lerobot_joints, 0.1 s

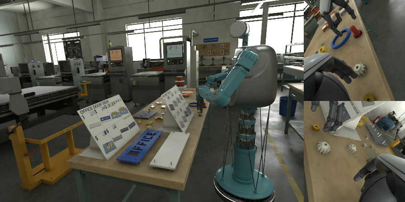R joints 15 64 -44 127 39 -48 20, 353 -222 78, 0 0 -100, 79 61 0, 48, tips 15 4 124, 15 90 125, 6 44 74. L joints 35 30 -63 108 47 -59 -10, 357 21 52, 0 0 -100, -30 95 0, 73, tips 15 -3 125, 21 -91 126, 4 -91 125. Torso joints 388. Base. Camera 180 1577 518, 36 -91 -23, -93 -35 -6
{"right_j1.pos": 15.2, "right_j2.pos": 63.7, "right_j3.pos": -44.1, "right_j4.pos": 127.1, "right_j5.pos": 38.8, "right_j6.pos": -47.9, "right_j7.pos": 19.5, "right_grip.pos": 50, "right_thumb_x.pos": 15.4, "right_thumb_y.pos": 3.9, "right_thumb_z.pos": 124.2, "right_index_x.pos": 15.1, "right_index_y.pos": 89.8, "right_index_z.pos": 125.0, "right_middle_x.pos": 6.1, "right_middle_y.pos": 43.7, "right_middle_z.pos": 74.0, "left_j1.pos": 35.4, "left_j2.pos": 29.6, "left_j3.pos": -63.1, "left_j4.pos": 108.4, "left_j5.pos": 47.4, "left_j6.pos": -59.1, "left_j7.pos": -10.0, "left_grip.pos": 76, "left_thumb_x.pos": 15.3, "left_thumb_y.pos": -2.9, "left_thumb_z.pos": 124.7, "left_index_x.pos": 21.1, "left_index_y.pos": -91.2, "left_index_z.pos": 125.9, "left_middle_x.pos": 4.1, "left_middle_y.pos": -90.9, "left_middle_z.pos": 125.3, "t1.pos": 388.2, "forward.pos": 0.0, "left.pos": 0.0, "turn_left.pos": 0.0}

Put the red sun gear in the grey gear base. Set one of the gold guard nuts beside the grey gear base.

{"right_j1.pos": 13.9, "right_j2.pos": 67.7, "right_j3.pos": -43.4, "right_j4.pos": 126.3, "right_j5.pos": 41.8, "right_j6.pos": -43.7, "right_j7.pos": 18.0, "right_grip.pos": 50, "right_thumb_x.pos": 15.4, "right_thumb_y.pos": 3.3, "right_thumb_z.pos": 124.2, "right_index_x.pos": 15.1, "right_index_y.pos": 89.9, "right_index_z.pos": 124.9, "right_middle_x.pos": 6.9, "right_middle_y.pos": 43.7, "right_middle_z.pos": 73.5, "left_j1.pos": 35.4, "left_j2.pos": 29.6, "left_j3.pos": -63.1, "left_j4.pos": 108.5, "left_j5.pos": 47.3, "left_j6.pos": -59.1, "left_j7.pos": -10.0, "left_grip.pos": 76, "left_thumb_x.pos": 15.4, "left_thumb_y.pos": -2.6, "left_thumb_z.pos": 124.7, "left_index_x.pos": 21.1, "left_index_y.pos": -91.2, "left_index_z.pos": 125.9, "left_middle_x.pos": 4.1, "left_middle_y.pos": -91.1, "left_middle_z.pos": 125.3, "t1.pos": 388.2, "forward.pos": 0.3, "left.pos": 0.2, "turn_left.pos": 0.0}
